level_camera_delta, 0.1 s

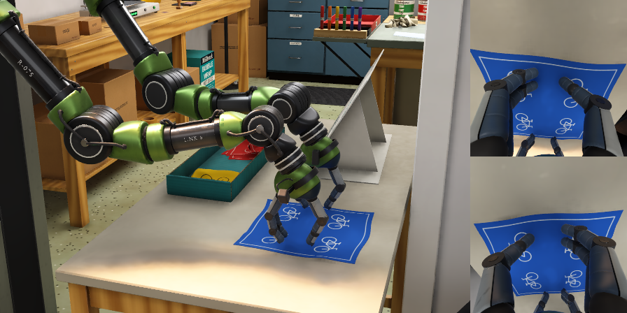R 113 592 1187, -1 100 0, -94 -1 34, 42, tips 0 -31 146, 12 28 147, -12 27 147. L 178 594 1364, -2 100 0, 94 2 -34, 32, tips 0 25 145, 12 -24 146, -12 -24 147. Base. Camera 621, 0 34 94, 100 1 0

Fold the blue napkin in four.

R500508501500500500493t500505500i500497500m500498500 L500507500500500500501t500500500i500500500m500500500 B500500500
